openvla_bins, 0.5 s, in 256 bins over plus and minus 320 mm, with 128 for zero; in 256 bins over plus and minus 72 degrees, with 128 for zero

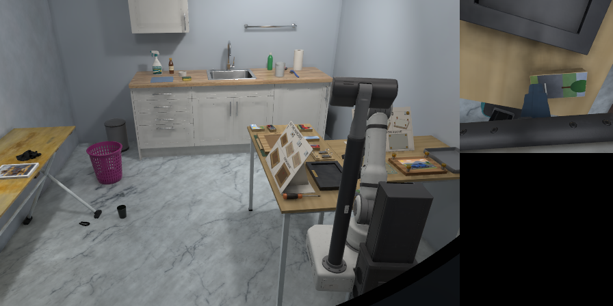R 634 183 1767, 0 90 44, 92 -18 36, 0. Base. Camera 1802, 0 -90 -44

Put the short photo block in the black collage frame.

142 127 129 128 128 129 137 128 128 128
